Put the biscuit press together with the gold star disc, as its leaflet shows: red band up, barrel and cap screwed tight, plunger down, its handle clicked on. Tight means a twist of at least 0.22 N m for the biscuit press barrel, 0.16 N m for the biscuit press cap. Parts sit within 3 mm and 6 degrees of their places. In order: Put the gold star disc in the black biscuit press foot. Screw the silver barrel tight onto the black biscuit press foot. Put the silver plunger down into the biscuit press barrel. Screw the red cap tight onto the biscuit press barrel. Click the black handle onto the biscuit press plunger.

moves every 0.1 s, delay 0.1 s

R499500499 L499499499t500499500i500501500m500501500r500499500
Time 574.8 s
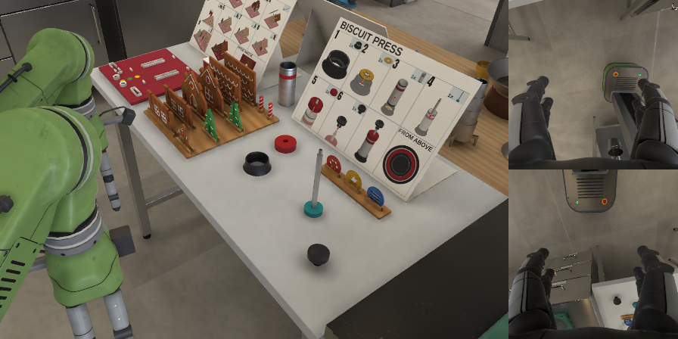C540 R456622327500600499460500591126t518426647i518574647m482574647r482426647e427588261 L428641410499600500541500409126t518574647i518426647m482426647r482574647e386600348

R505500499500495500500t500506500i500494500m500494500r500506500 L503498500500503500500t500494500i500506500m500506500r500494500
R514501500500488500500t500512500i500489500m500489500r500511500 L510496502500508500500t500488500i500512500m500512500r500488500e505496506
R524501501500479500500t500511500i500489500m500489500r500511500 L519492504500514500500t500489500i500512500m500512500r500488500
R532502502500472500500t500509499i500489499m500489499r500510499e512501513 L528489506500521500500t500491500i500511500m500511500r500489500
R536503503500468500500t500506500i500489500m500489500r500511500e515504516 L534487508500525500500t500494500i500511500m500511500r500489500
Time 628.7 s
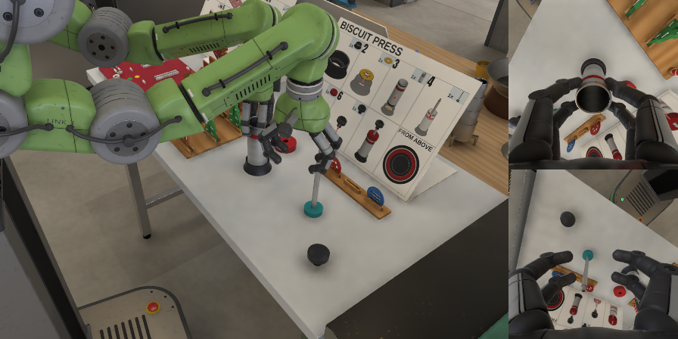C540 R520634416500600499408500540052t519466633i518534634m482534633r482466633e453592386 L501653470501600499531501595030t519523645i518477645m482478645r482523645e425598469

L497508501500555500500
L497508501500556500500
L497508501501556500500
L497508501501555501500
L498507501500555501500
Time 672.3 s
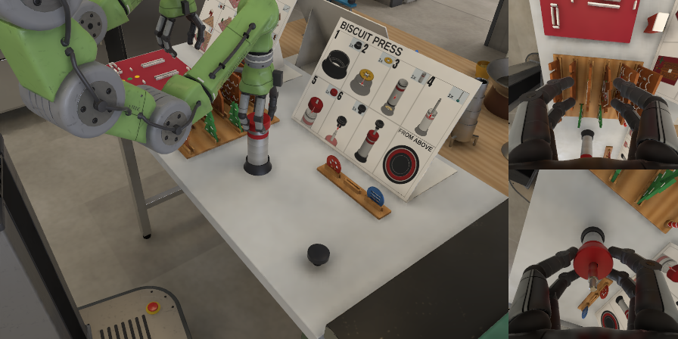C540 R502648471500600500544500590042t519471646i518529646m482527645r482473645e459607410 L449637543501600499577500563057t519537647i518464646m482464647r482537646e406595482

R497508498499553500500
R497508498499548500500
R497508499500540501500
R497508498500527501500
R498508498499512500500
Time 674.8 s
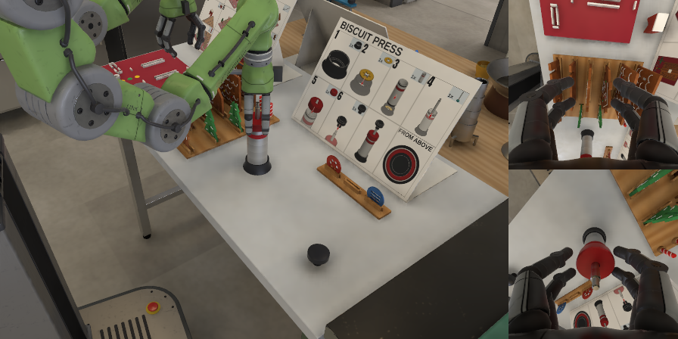C540 R501648470500600499491501600059t519463646i518538647m482537647r482463647e458606409 L449637543501600499577500563057t519537647i518464646m482464647r482537646e406595482

R500500499500447500500
R500499499500447500500
R499499499500448500500
R499500498500448500500
R500500499500448500500
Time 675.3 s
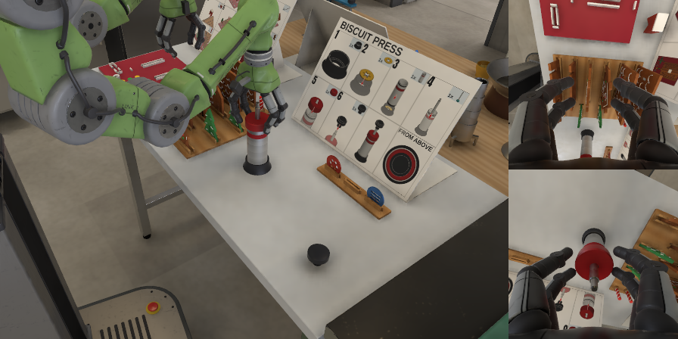C540 R501648470500600499412501547059t519463646i518538647m482537647r482463647e458603409 L449637543501600499577500563057t519537647i518464646m482464647r482537646e406595482

R500500499500448500500
R499499499501448500500
R499499498501448500500
R499500498500448499500
R499499499500447499500
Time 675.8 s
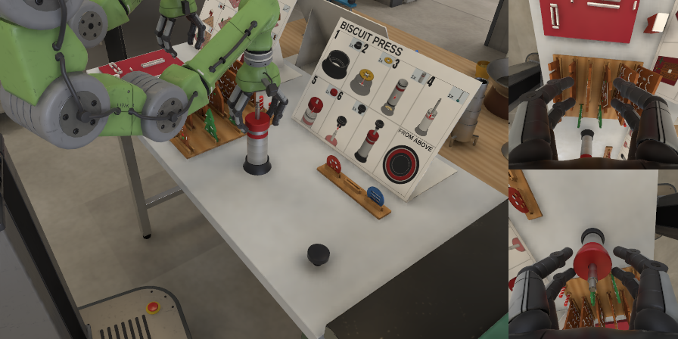C540 R502648469501600500417500444059t519463646i518538647m482537647r482463647e457599408 L449637543501600499577500563057t519537647i518464646m482464647r482537646e406595482

R499499499500448500500
R500499499500448500500
R500499499500449500500
R500500498500456500500
R499500498501467500500e499492499 Le500501500
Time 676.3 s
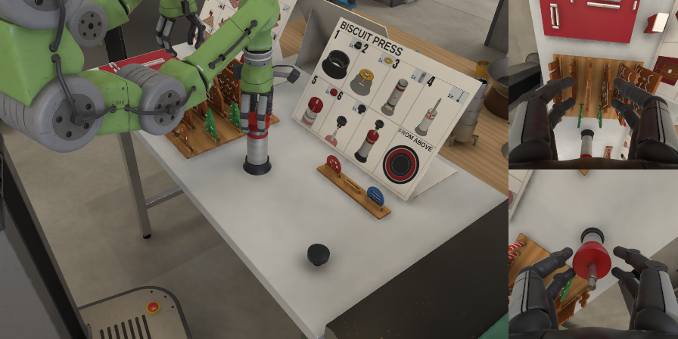C540 R502648470501600500491500400059t519463646i518538647m482537647r482463647e457596408 L449637543501600499577500563057t519537647i518464646m482464647r482537646e406595482

R499499499501482500500
R499499499500494500500
hold
R500499499
hold
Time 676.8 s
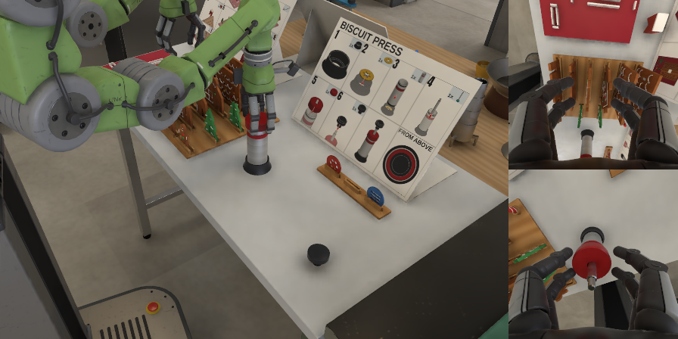C540 R502648470500600501523500403059t519463646i518538647m482537647r482463647e457594408 L449637543501600499577500563057t519537647i518464646m482464647r482537646e406595483

hold
Rt500505500i500494500m500494500r500506500
Rt500511500i500489500m500489500r500511500
Rt500511500i500488500m500488500r500511500
Rt500506499i500490498m500490498r500511498
Rt500515495i500476492m500477492r500524491
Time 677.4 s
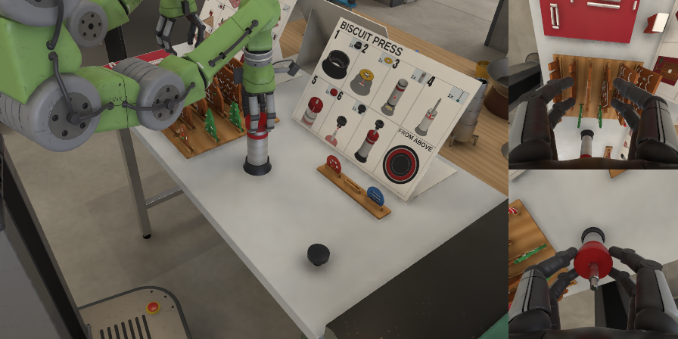C540 R502648470500600501523501403044t519470647i518530647m482530647r482470647e457594408 L449637543501600499577500563057t519537647i518464646m482464647r482537646e406595483

Rt500526490i500462483m500463483r500538482
Rt500527489i500461482m500462482r500539481
Rt499526490m500463484r500538483
R499500498i500462483
R499503498
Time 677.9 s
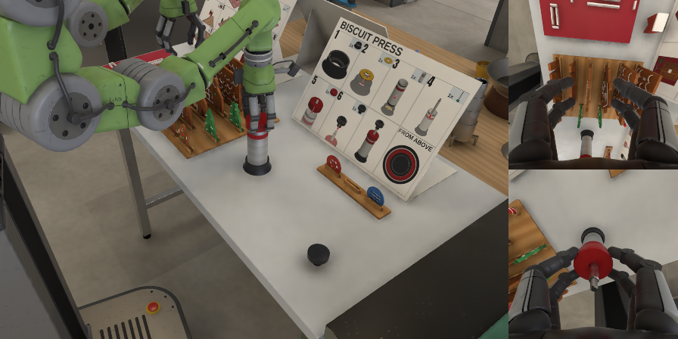C540 R502648470500600501523500403040t519472645i518528646m482527645r482473646e457594408 L449637543501600499577500563057t519537647i518464646m482464647r482537646e406595483

R499506498
R499508498
R500509498500507500500
R500510498500520500500
R500509498500533501500
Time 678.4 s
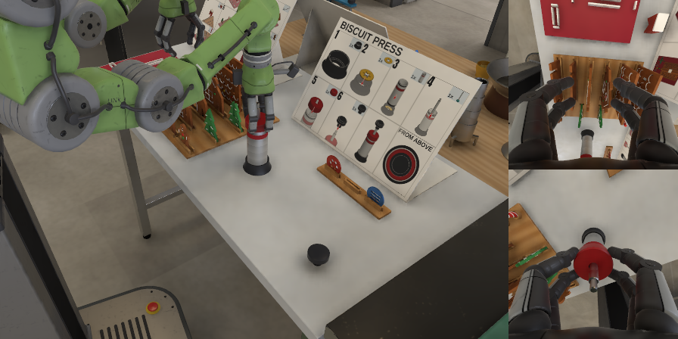C540 R502648470501600502515501401040t519473645i518528645m482527645r482473646e457594408 L449637543501600499577500563057t519537647i518464646m482464647r482537646e406595483

R500509498499544501500
R500509498499551501500
R500509497500553500500
R500509497500553500500
R500509497500553501500
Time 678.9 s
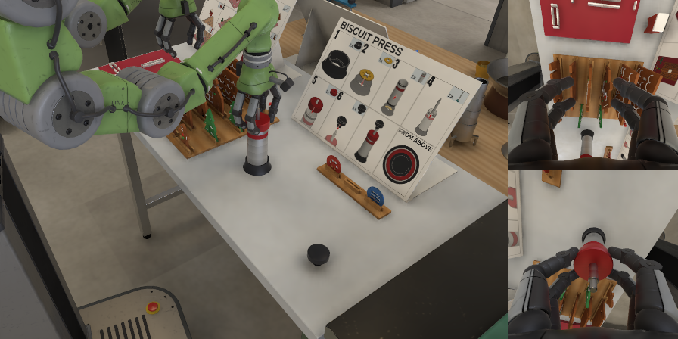C540 R502648470502600501434502425040t519473645i518528645m482527645r482473646e457598408 L449637543501600499577500563057t519537647i518464646m482464647r482537646e406595483

R500509497500553501500
R500509497499554501500
R500509497499554501500
R500508497499553501500
R499508497500553500500
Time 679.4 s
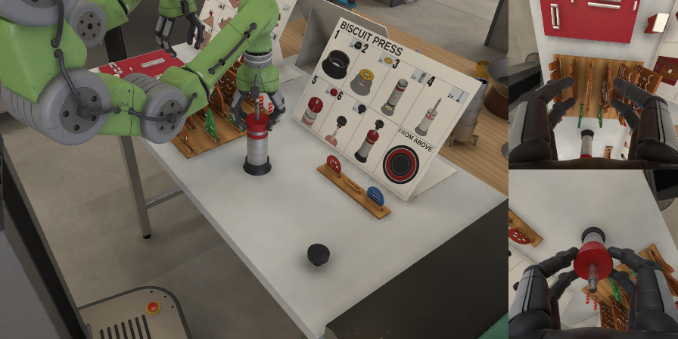C540 R501649470501600500401501515040t519473645i518528645m482527645r482473646e458601408 L449637543501600499577500563057t519537647i518464646m482464647r482537646e406595483

R499509498500553500500
R499509498500553501500
R499508497499553501500
R499508497499553501500
R499508498500553501500
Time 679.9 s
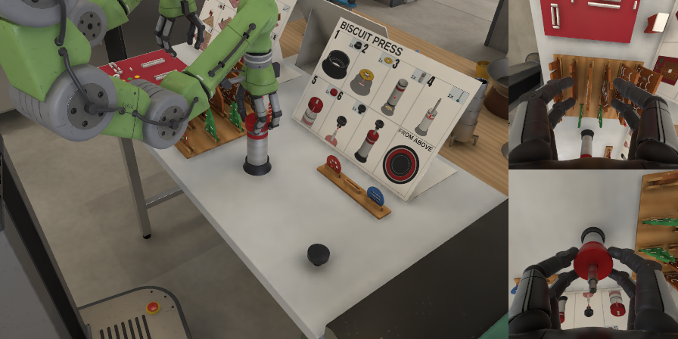C540 R501649471500600500467500594040t519472645i518528645m482527645r482473646e458604409 L449637543501600499577500563057t519537647i518464646m482464647r482537646e406595483

R499508498500553501500
R499508498500554501500
R498508498500553501500
R498508498500553501500
R498507498499553501500
